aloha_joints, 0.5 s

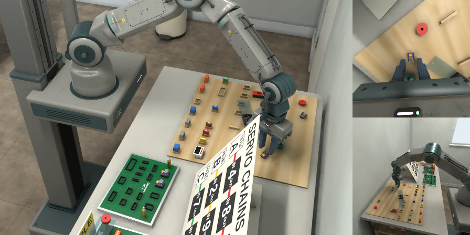R joints -13 55 -38 80 37 57 87, 659 -98 894, 0 0 -100, -87 50 0, 26. Torso joints 535. Base. Camera 653 -1046 1835, -21 71 -67, 96 28 0
[-0.235, 0.959, -0.671, 1.401, 0.650, 1.003, 1.514, 0.23, 0.535, 0.000, 0.000, 0.000]

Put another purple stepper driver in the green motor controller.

[-0.240, 0.988, -0.682, 1.403, 0.682, 0.989, 1.503, 0.23, 0.535, 0.000, 0.000, 0.000]
